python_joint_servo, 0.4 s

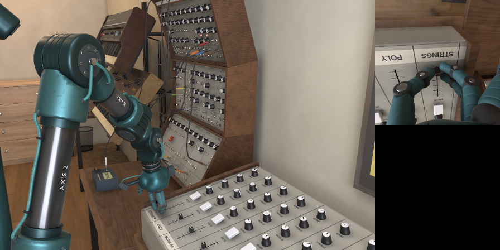R joints -41 13 126 2 30 -51, 373 289 177, 17 11 -98, -2 99 11, 8, tips 0 -14 144, 35 101 130, 12 12 146, -12 12 146, -35 102 130. Camera 68 -643 708, 39 89 -26, 92 -40 0
arm.servo_j([-0.707, 0.222, 2.198, 0.032, 0.516, -0.891])
arm.gripper.move(0.008)
arm.move_thumb(0.000, -0.014, 0.144)
arm.move_index(0.035, 0.101, 0.130)
arm.move_middle(0.012, 0.012, 0.146)
arm.move_ring(-0.012, 0.012, 0.146)
arm.move_little(-0.035, 0.102, 0.130)

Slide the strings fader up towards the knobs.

arm.servo_j([-0.700, 0.227, 2.186, 0.030, 0.522, -0.898])
arm.gripper.move(0.000)
arm.move_thumb(0.000, -0.004, 0.140)
arm.move_index(0.035, 0.091, 0.139)
arm.move_middle(0.012, 0.005, 0.144)
arm.move_ring(-0.012, 0.006, 0.144)
arm.move_little(-0.035, 0.091, 0.138)
